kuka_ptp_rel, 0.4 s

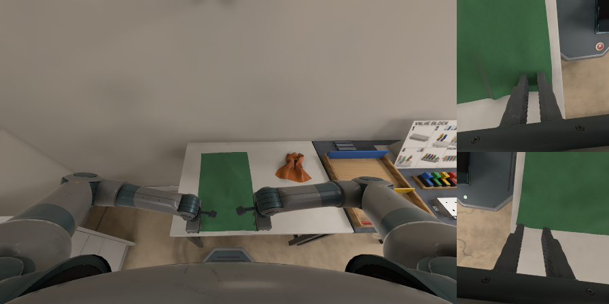R joints 43 35 -93 135 -141 96 7, 312 -124 93, 5 0 -100, 100 2 5, 30. L joints 47 36 -106 122 37 -78 8, 312 142 6, -1 0 -100, -100 -1 1, 15. Torso joints 928. Base. Head 0 52. Camera 130 0 818, 61 0 -79, 0 -100 0

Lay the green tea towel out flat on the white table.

L: PTP_REL {A1 -0.53, A2 0.03, A3 -0.17, A4 0.61, A5 -0.73, A6 -0.45, A7 0.58}
